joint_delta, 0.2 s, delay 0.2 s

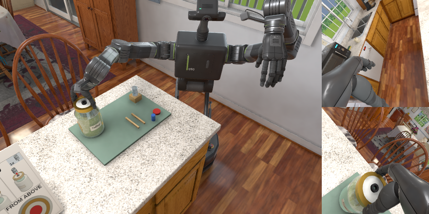R joints 124 37 -108 43 -113 115 -81, 569 -505 186, 0 -1 -100, -30 -95 1, 87, tips 14 -4 125, 23 99 126, 5 97 125, -10 42 56, -22 41 51. L joints 134 27 -72 64 -98 106 -145, 542 189 378, 0 0 -100, -100 0 0, 96, tips 15 12 123, 21 -106 124, 4 -106 125, -13 -107 122, -28 -104 102. Torso joints 208. Base. Camera 1244 -86 832, -73 -9 -68, -12 99 0

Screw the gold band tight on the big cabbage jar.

R503506501508500495490505t500497499i500503500m500503500r500500501l500500501 B500500500
